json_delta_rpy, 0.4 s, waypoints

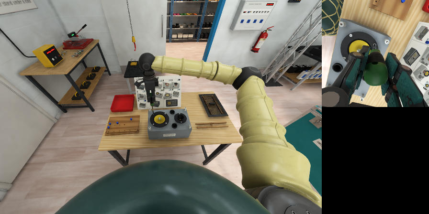R 642 11 316, 0 -1 -100, 100 4 0, 30. Base. Head -5 48. Camera 129 -7 790, 67 -6 -74, -9 -100 0

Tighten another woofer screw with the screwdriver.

{"arm": {"position": {"x": 4.0, "y": -0.3, "z": -2.0}, "rotation": {"roll": 0.1, "pitch": -0.2, "yaw": -47.7}, "grip": 0.00}, "head": {"pan": 0.1, "tilt": 0.0}}
